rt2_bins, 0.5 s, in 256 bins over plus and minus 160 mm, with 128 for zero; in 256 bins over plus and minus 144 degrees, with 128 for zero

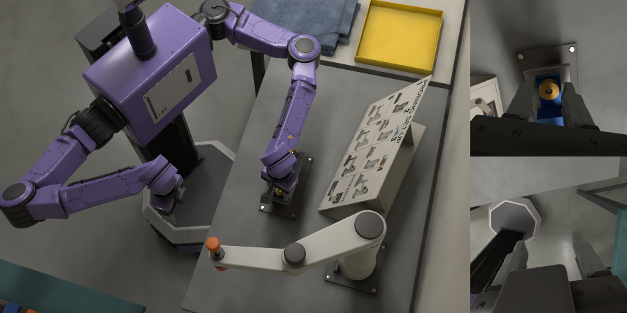R 370 -240 1050, 0 0 -100, 42 -91 0, 68. L 512 20 916, 0 0 -100, -99 -11 0, 41. Base. Camera 950 -422 2361, -38 27 -89, 73 68 -10

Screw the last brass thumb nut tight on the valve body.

0 128 128 128 128 128 128 72 128 128 128 128 128 181 155 128 128 128
